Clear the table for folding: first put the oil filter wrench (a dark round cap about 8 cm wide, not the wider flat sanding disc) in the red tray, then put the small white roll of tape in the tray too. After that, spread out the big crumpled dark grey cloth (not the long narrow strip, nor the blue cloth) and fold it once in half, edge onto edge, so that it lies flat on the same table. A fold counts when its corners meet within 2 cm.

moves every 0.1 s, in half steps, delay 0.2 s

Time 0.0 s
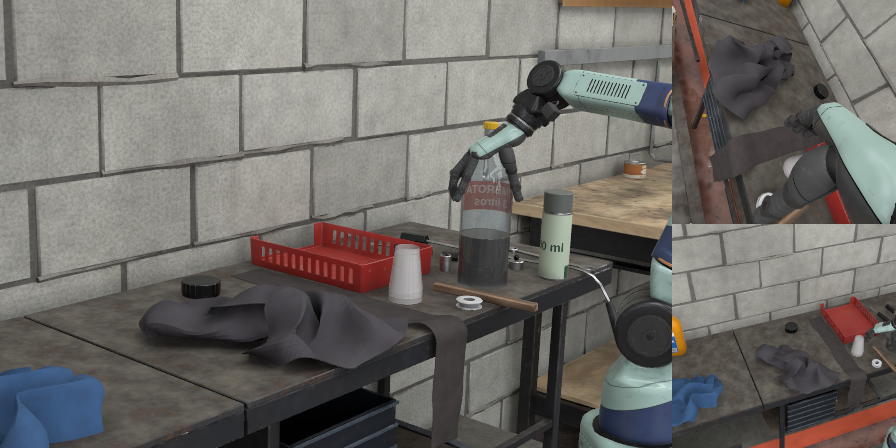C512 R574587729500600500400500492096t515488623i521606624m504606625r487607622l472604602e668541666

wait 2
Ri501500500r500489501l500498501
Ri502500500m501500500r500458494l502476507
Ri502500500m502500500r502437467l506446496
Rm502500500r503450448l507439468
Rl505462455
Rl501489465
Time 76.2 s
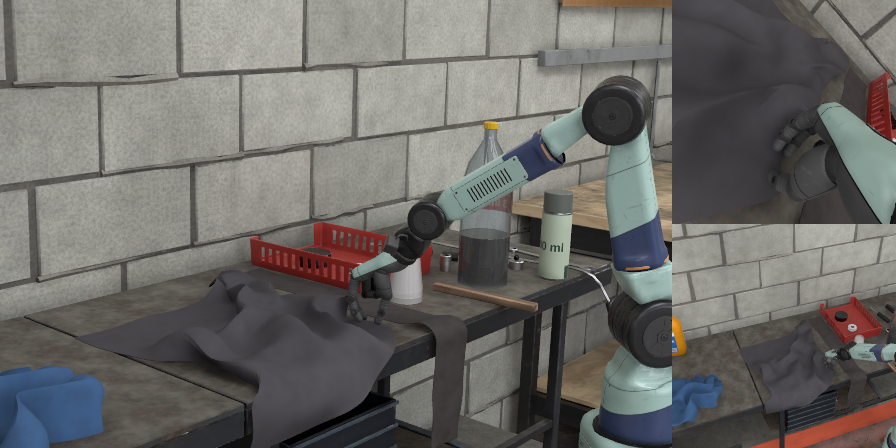C512 R521646719500600500414500551019t515529625i524563626m506564625r490540566l479539560e616539673

R554510474501508498500t500501500i500499500m500500501r499500500l501500500
R561508473501508498500m500504502r500500501l500500501
R563506471499508497500i502507503l500500501
R563508471499508497500t499493502i501504502
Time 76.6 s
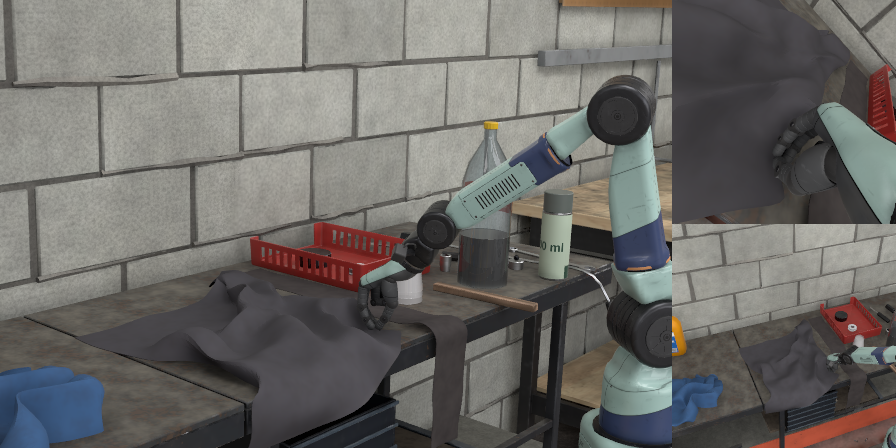C512 R525648716499600500415500553000t516544621i522556623m506555623r490540564l479539559e619539671

R558510474499508497500t499495501i501503501m500502501
R542510479t500498500m500501500
R526512488i500499500
Rt500501500m500499500
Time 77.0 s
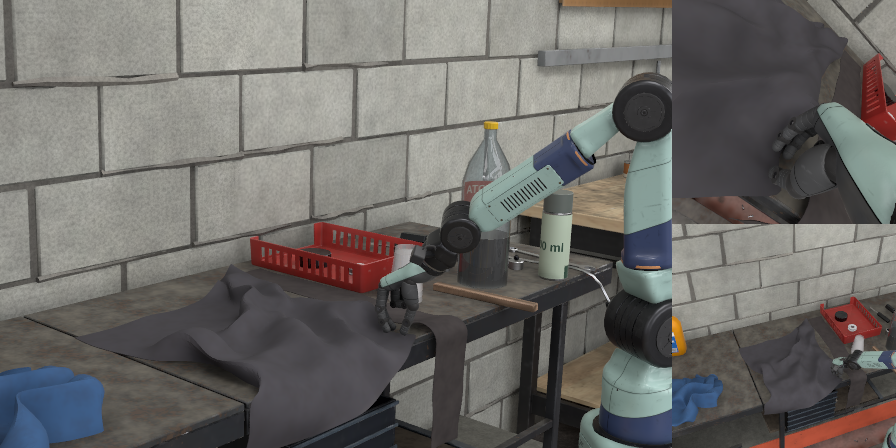C512 R534647712499600500418499557017t515532625i524564626m506562625r490540566l479539560e629537670

Ri500497500
Ri499496499
Ri499496499
Ri499496499
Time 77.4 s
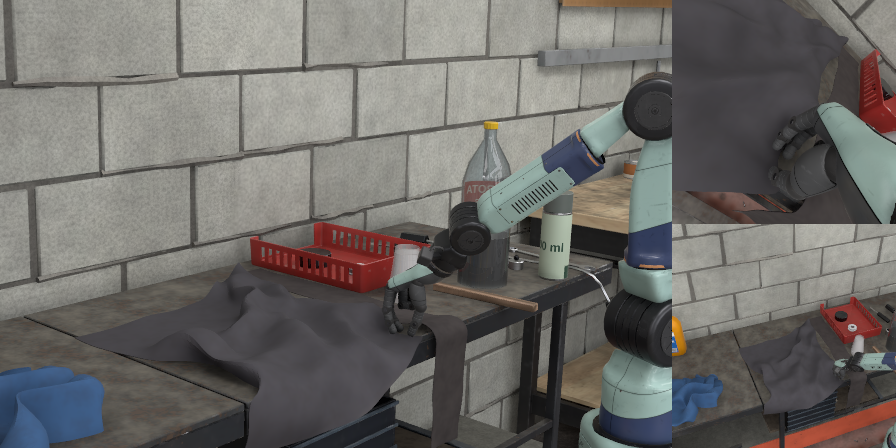C512 R537647711498600500419499558017t515532625i525565626m506562626r490540566l479539560e632537671

hold
Ri499496500
R505500498i499495499
R503476499t501501499
R492452497
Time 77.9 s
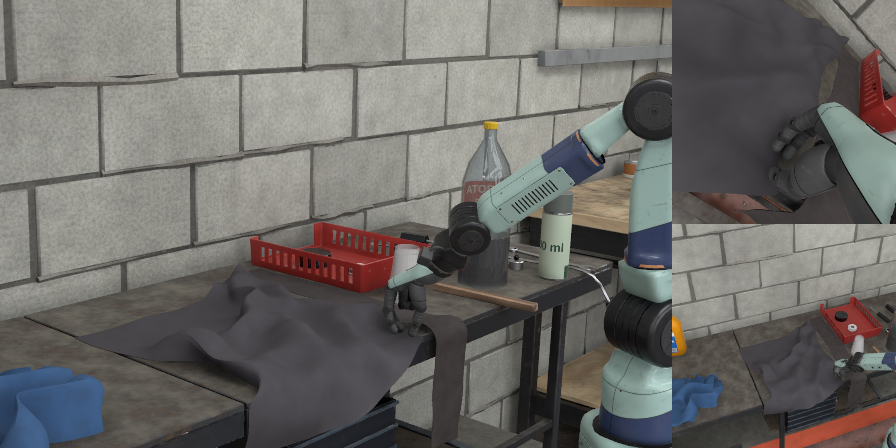C512 R537647711499600500419499558016t515531625i524563626m506562626r490540566l479539560e632537671

R472434496502496501500i500499500
R446432491503492503500i500502501
R412436484506486508500i500503501
R384442480506480513500t500499501e437506463
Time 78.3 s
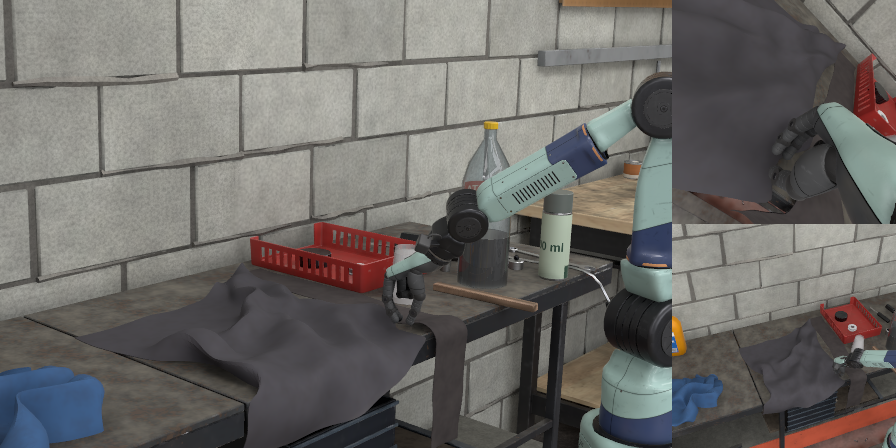C512 R535640710499600500418500557013t515532624i523559625m506561625r490540566l479539560e636536673

R368444477507478515500
R360446476507476515500
R360446476507476515500
R360452476507476515500
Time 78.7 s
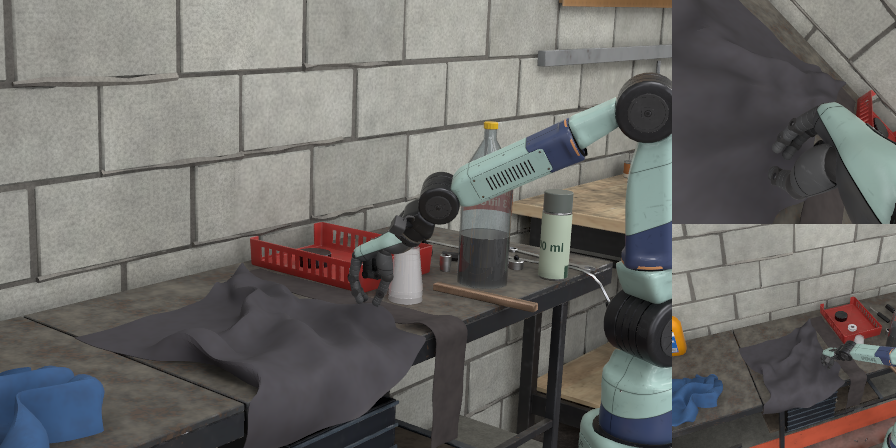C512 R517631707493600503413493548015t515531625i523562626m506561625r490540566l479539560e628537669

R359460478507476517500
R359472478507478517500
R362486481507480517500
R364502482505484517500
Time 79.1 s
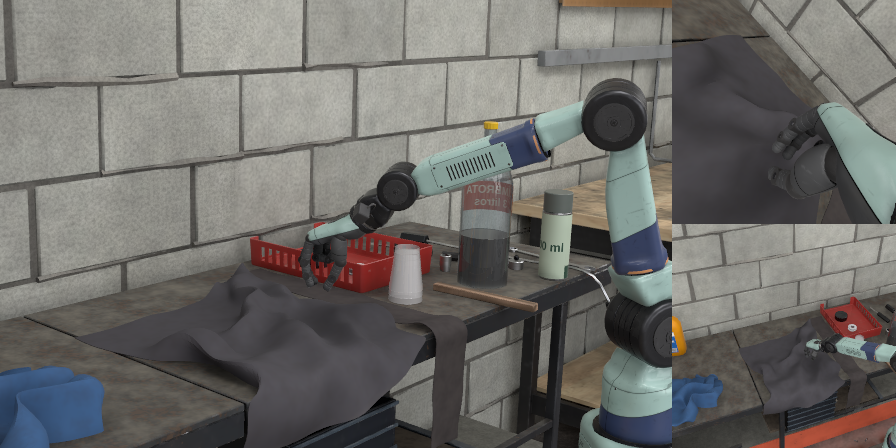C512 R494623704485599506408484536015t515531625i523562626m506561626r490540566l479539560e614540666

R366516484504486518500
R367526485502486518500
R367534487502486518500
R367540487502486518500
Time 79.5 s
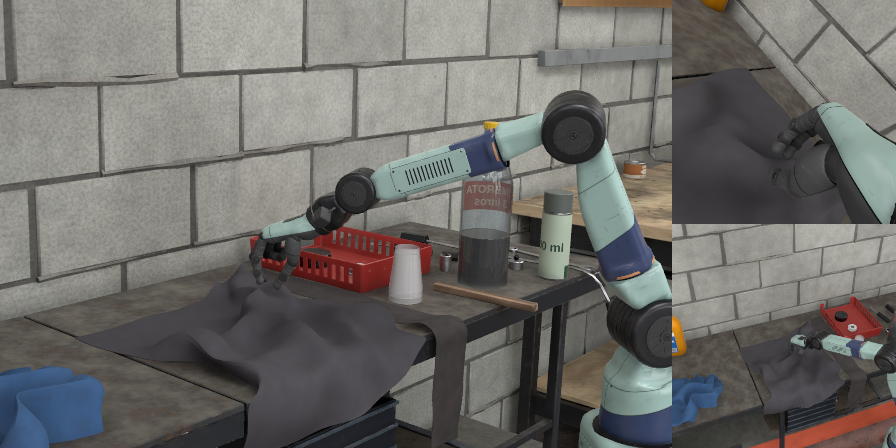C512 R471623701476597507407475526015t515531625i523562626m506561626r490540566l479539560e599546668

R367542487504486518500
R373544487504488518500
R387548490503490516500
R408554491502492513500
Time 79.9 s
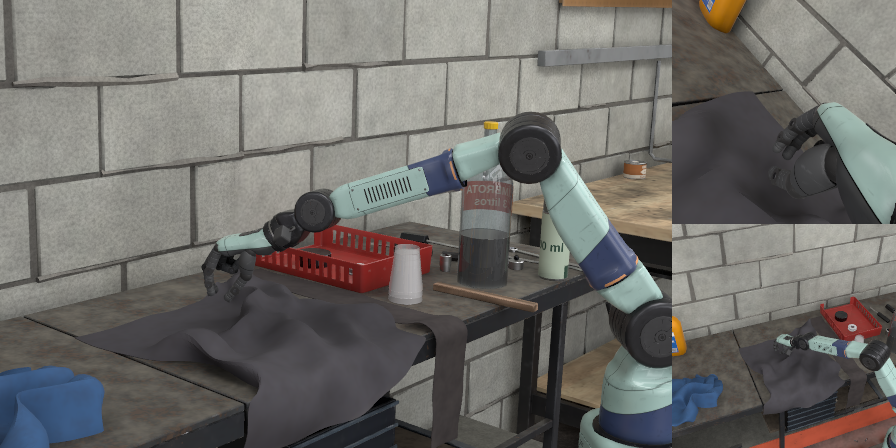C512 R447630699466594506408465518015t515531625i523562626m506561626r490540566l479539560e579558675

R436562494501494509500
R462566495
R479564499
R485556499
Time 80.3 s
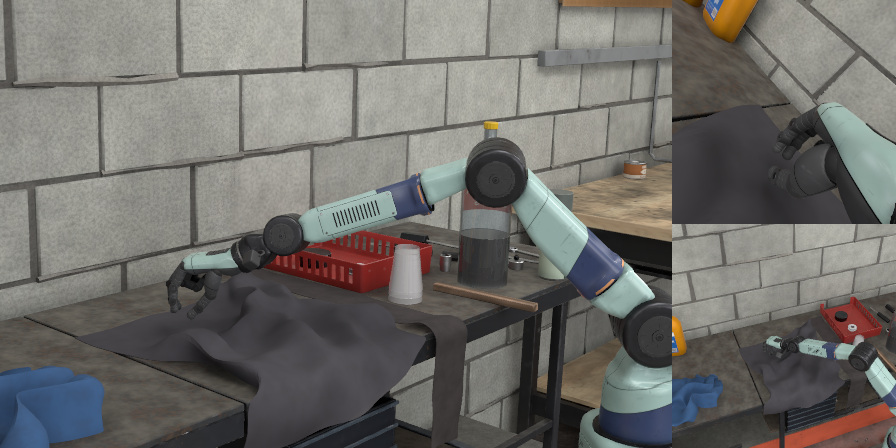C512 R435639697461592506409460514015t515531625i523562626m506561626r490540566l479539560e568569679

R482542504
R470528506
R454516511
R442510515
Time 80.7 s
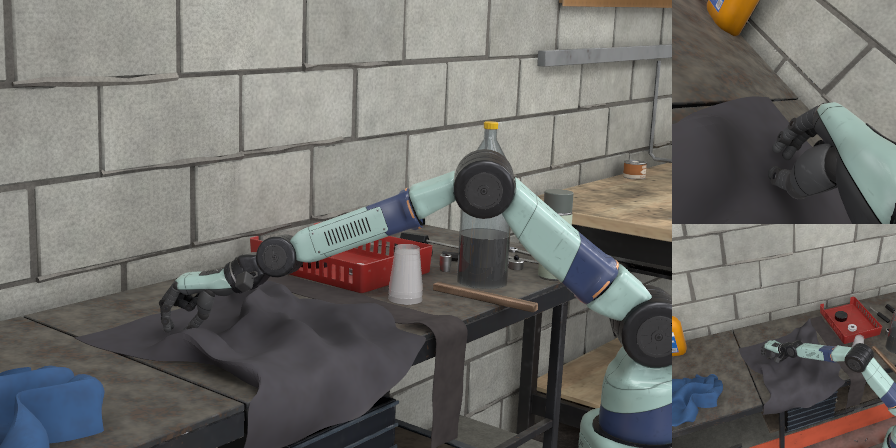C512 R432646698460591506410460513015t515532625i523562626m506561626r490540566l479539560e566572680

R433510516t499498500
R430508518
R430508518t499496501
R432508518t499496501
